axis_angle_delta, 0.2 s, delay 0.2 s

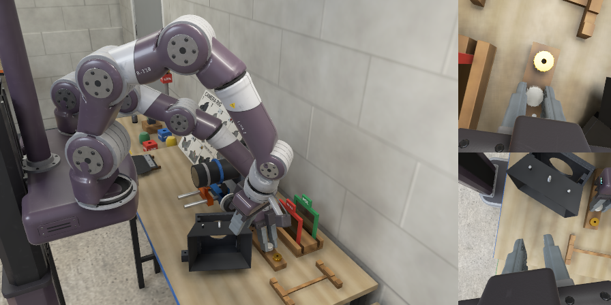R 335 -303 256, -12 35 -93, 94 34 0, 26. L 499 -190 39, 3 -34 -94, -100 -9 1, 23. Base. Camera -12 -923 823, 40 79 -47, 89 -45 1

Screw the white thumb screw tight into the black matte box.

right position: 0.0 0.0 0.0; rotation: 0.91 0.41 -0.09 0.1
left position: -0.3 0.5 2.6; rotation: 0.14 -0.44 -0.89 0.5; gripper: 1.5
base: 0.0 0.0 0.0
